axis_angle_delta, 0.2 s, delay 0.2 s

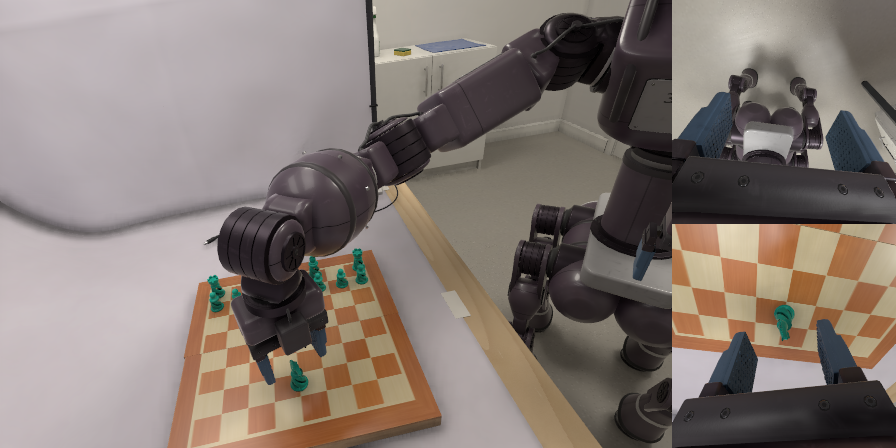R 883 -392 86, 1 0 -100, -91 43 -1, 60. L 525 4 100, 0 0 -100, 0 -100 0, 94. Camera 1070 -142 476, -65 -52 -55, -57 81 -10

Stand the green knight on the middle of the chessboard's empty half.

right position: -3.0 0.6 6.3; rotation: 0.50 0.80 0.34 0.1
left position: 0.0 0.0 0.0
